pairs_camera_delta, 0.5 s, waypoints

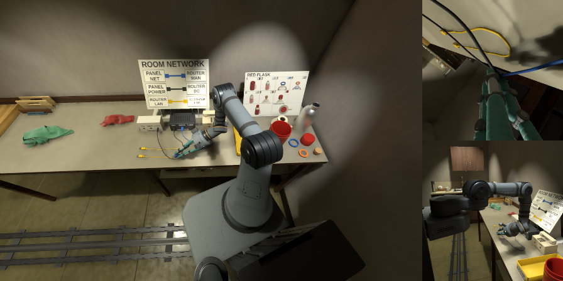R -194 78 955, -82 51 26, 47 34 82, 18. Base. Camera 898, 0 -55 -84

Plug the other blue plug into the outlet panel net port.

position x=-66 y=-48 z=-9 rotation rx=-0.1 ry=+18.0 rz=+27.4 grip=-18 | base forward=+0 left=+0 turn_left=+0.0
